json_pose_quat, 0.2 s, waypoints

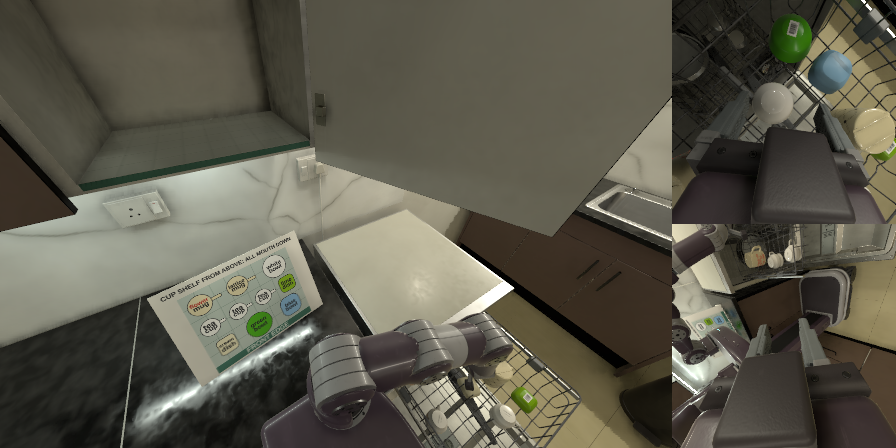R 290 -404 1007, 1 70 -71, -1 -71 -70, 42. L 586 144 684, 49 35 -80, 57 -82 -1, 94. Base. Head 60 40. Camera -15 71 1618, 38 66 -64, 87 -50 0
{"right": {"position": [0.290, -0.404, 1.007], "rotation": [0.379, -0.925, 0.006, -0.005], "gripper": 0.042}, "left": {"position": [0.586, 0.144, 0.684], "rotation": [0.098, -0.906, -0.281, -0.302], "gripper": 0.094}, "base": [0.000, 0.000, 0.000], "head": [1.047, 0.699]}

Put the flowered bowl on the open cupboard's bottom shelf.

{"left": {"position": [0.587, 0.146, 0.681], "rotation": [0.100, -0.904, -0.285, -0.301]}, "head": [1.046, 0.698]}
